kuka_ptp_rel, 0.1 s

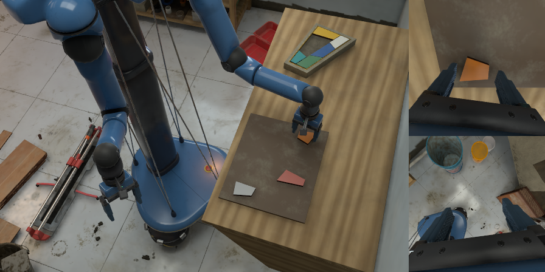R joints 35 -10 136 0 -106 149, 347 -399 199, 27 -18 -95, -8 -98 17, 94. L joints 11 16 79 0 -95 95, 526 302 50, 0 0 -100, -96 -27 0, 75. Torso joints 806. Base. Camera 1039 -545 1511, -45 33 -83, 68 72 -8

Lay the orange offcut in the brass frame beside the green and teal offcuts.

L: PTP_REL {A1 0.09, A2 0.16, A3 -1.42, A4 0.00, A5 1.26, A6 -0.09}
